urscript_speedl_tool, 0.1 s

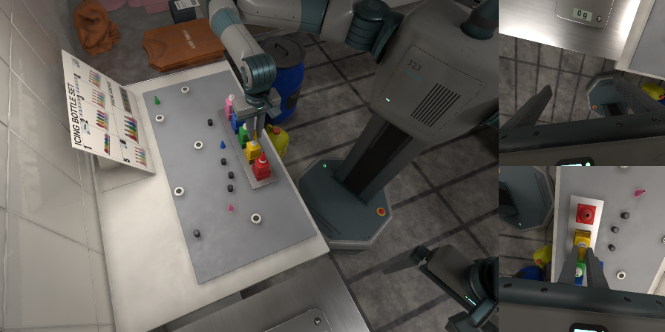R 30 715 517, 0 100 0, -93 0 -38, 17. L 343 579 40, 0 100 0, -69 0 73, 128. Base. Camera 876, 2 87 49, 100 -2 0

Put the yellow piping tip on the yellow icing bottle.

speedl(in_tool([0.002, 0.010, 0.057, 0.00, 0.00, 0.00]), a=5) # right
rq_move(230) # right
speedl(in_tool([0.000, 0.000, 0.000, 0.00, 0.00, 0.00]), a=5) # left
rq_move(0) # left
set_base([0.000, 0.000, 0.00])
